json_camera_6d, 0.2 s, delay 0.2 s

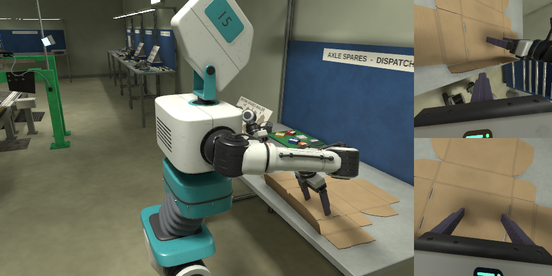R 452 272 1261, 36 82 45, 37 32 -87, 110. L 267 140 1354, 28 92 -26, 29 -34 -89, 0. Base. Camera 700, 0 -94 -34
{"right": {"position": [0.452, 0.272, 1.261], "rotation": [0.857, -0.482, 0.184, 0.366, 0.317, -0.875], "gripper": 0.110}, "left": {"position": [0.267, 0.140, 1.354], "rotation": [0.915, -0.172, 0.366, 0.293, -0.341, -0.893], "gripper": 0.000}, "base": [0.000, 0.000, 0.000]}

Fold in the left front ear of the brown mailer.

{"right": {"position": [0.447, 0.286, 1.264], "rotation": [0.861, -0.465, 0.205, 0.377, 0.314, -0.871], "gripper": 0.110}, "left": {"position": [0.220, 0.170, 1.390], "rotation": [0.935, -0.094, 0.342, 0.288, -0.361, -0.887], "gripper": 0.000}, "base": [0.000, 0.000, 0.000]}
